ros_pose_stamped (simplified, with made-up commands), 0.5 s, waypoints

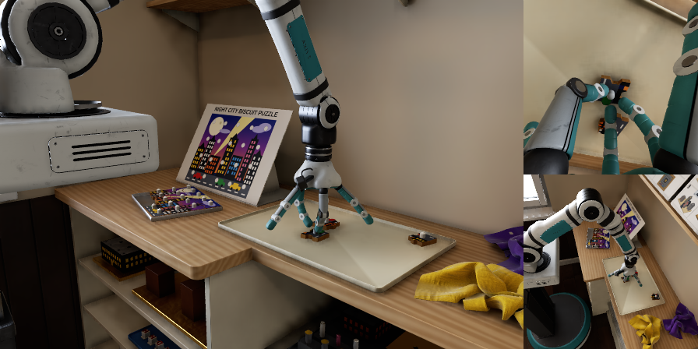R 583 -4 38, 0 0 -100, 48 88 0, 22, tips 0 -18 146, 112 -37 129, 11 16 146, -11 15 146, -112 -36 130. Base. Camera -81 -649 371, 60 77 -23, 79 -62 0
pose: {position: {x: 0.5827, y: -0.0040, z: 0.0385}, orientation: {x: -0.250, y: -0.968, z: 0.001, w: 0.002}}
gripper: {position: 0.0219}
thumb: {thumb_x: 0.0000, thumb_y: -0.0185, thumb_z: 0.1460}
index: {index_x: 0.1125, index_y: -0.0367, index_z: 0.1293}
middle: {middle_x: 0.0113, middle_y: 0.0155, middle_z: 0.1463}
ring: {ring_x: -0.0113, ring_y: 0.0154, ring_z: 0.1461}
little: {little_x: -0.1118, little_y: -0.0363, little_z: 0.1298}
base: {forward: 0.0000, left: 0.0000, turn_left: 0.000}

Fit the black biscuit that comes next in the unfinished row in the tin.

pose: {position: {x: 0.5830, y: -0.0039, z: 0.0294}, orientation: {x: -0.253, y: -0.968, z: 0.001, w: 0.001}}
gripper: {position: 0.0086}
thumb: {thumb_x: 0.0000, thumb_y: -0.0114, thumb_z: 0.1463}
index: {index_x: 0.1135, index_y: -0.0367, index_z: 0.1293}
middle: {middle_x: 0.0064, middle_y: 0.0094, middle_z: 0.1467}
ring: {ring_x: -0.0071, ring_y: 0.0095, ring_z: 0.1465}
little: {little_x: -0.1134, little_y: -0.0365, little_z: 0.1294}
